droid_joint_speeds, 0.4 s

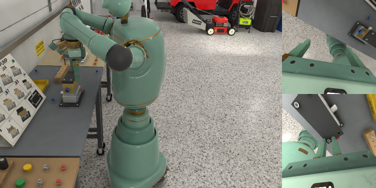R joints 118 20 -100 119 -104 94 16, 360 -35 1005, 0 0 -100, 80 -60 0, 18. L joints 141 65 -104 128 -103 122 -156, 350 271 1122, 0 0 -100, 5 -100 0, 110. Torso joints 295. Base. Camera 331 1276 1567, -24 -84 -49, -97 25 4

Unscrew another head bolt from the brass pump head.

[-0.13, 0.02, 0.13, 0.01, -0.16, 0.17, 1.97, 0.84, 0.00, 0.00, 0.00, 0.00, 0.00, 0.00, 0.00, 0.00, 0.000, 0.000, 0.000, 0.000]
